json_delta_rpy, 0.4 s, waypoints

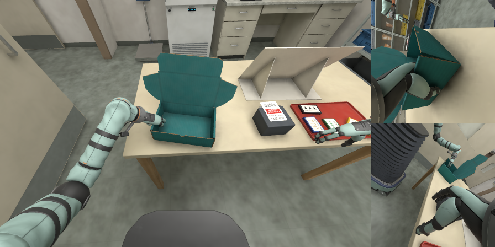R 397 -526 883, 1 0 -100, 20 98 1, 72, tips 13 -3 104, 18 82 105, 3 82 105. L 535 126 807, 42 0 -91, 0 100 0, 4, tips 11 -32 103, 18 -47 104, 3 -50 104. Base. Head 0 45. Camera 152 -3 1333, 59 0 -81, 0 -100 0

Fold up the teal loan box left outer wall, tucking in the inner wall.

{"right": {"position": {"x": 0.1, "y": 0.3, "z": 0.1}, "thumb": {"thumb_x": 0.1, "thumb_y": -0.3, "thumb_z": -0.1}, "index": {"index_x": 0.0, "index_y": -0.9, "index_z": 0.2}, "middle": {"middle_x": 0.0, "middle_y": 0.5, "middle_z": 0.0}}, "left": {"position": {"x": 0.2, "y": 0.2, "z": 0.0}, "rotation": {"roll": -0.1, "pitch": 0.0, "yaw": 0.0}, "grip": 0.00, "thumb": {"thumb_x": 5.6, "thumb_y": -24.2, "thumb_z": -12.1}, "index": {"index_x": -1.2, "index_y": 13.1, "index_z": -6.1}, "middle": {"middle_x": 0.4, "middle_y": 8.7, "middle_z": -4.0}}, "base": {"forward": 5.7, "left": -85.5, "turn_left": 6.7}}
